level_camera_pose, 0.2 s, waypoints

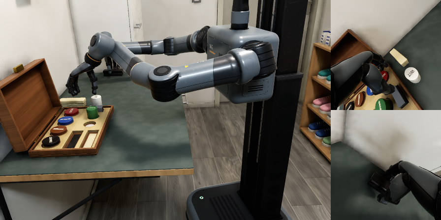R -338 461 1618, 0 100 0, 6 0 100, 54, tips 17 12 124, 27 82 125, 6 82 125, -16 82 121. L -347 396 1096, 0 100 0, 99 0 -16, 57, tips 17 -10 124, 27 -84 124, 6 -84 125, -16 -84 121. Base. Camera 1296, -2 41 91, 100 4 0
R416615655500600500506500600054t500500500i500500500m500500500r500500500 L413599524500600500599500484057t500500500i500500500m500500500r500500500 B500500500

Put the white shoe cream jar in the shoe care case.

Ri500499500m500499500 L417600533500600500598500481057
